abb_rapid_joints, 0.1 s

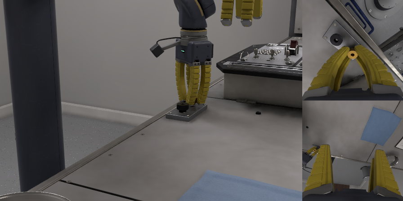R joints 80 64 -76 86 124 -117 72, 591 -529 1030, 0 0 -100, -20 -98 0, 110. L joints 82 -17 -119 68 -108 73 -83, 498 -226 804, 0 -1 -100, -52 86 -1, 11. Camera 540 -1278 1103, -13 95 -27, 99 13 0
T_ROB_R: MoveAbsJ [79.7,64.1,-75.6,86.2,123.9,-116.6,71.8], vmax, fine, tool0;
T_ROB_R: g_MoveTo 110.1;
T_ROB_L: MoveAbsJ [81.7,-17.3,-119.0,68.0,-107.7,73.0,-82.5], vmax, fine, tool0;
T_ROB_L: g_MoveTo 11.2;

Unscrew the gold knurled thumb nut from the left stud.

T_ROB_L: MoveAbsJ [81.3,-17.0,-118.3,68.0,-108.5,73.6,-71.9], vmax, fine, tool0;
T_ROB_L: g_MoveTo 1.6;
